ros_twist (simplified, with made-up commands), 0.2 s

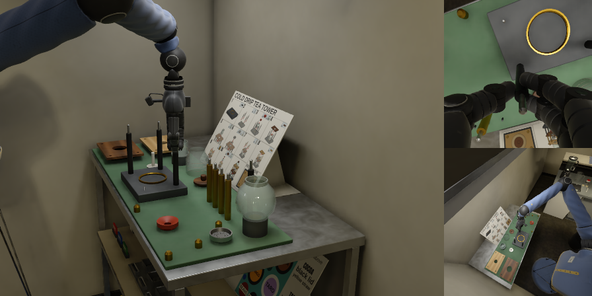R 714 -133 174, 0 0 -100, 21 98 0, 3, tips 0 -13 176, 15 11 177, -15 13 177. Base. Camera 482 -1605 643, 24 92 -31, 97 -25 1

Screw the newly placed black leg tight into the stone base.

twist: {linear: {x: -0.008, y: 0.002, z: 0.000}, angular: {x: 0.00, y: 0.00, z: -1.81}}
gripper: {position: 0.000}
thumb: {thumb_x: 0.000, thumb_y: 0.000, thumb_z: 0.000}
index: {index_x: 0.000, index_y: 0.000, index_z: 0.000}
middle: {middle_x: 0.000, middle_y: 0.000, middle_z: 0.000}
cmd_vel: {linear: {x: 0.000, y: 0.000}, angular: {z: 0.00}}
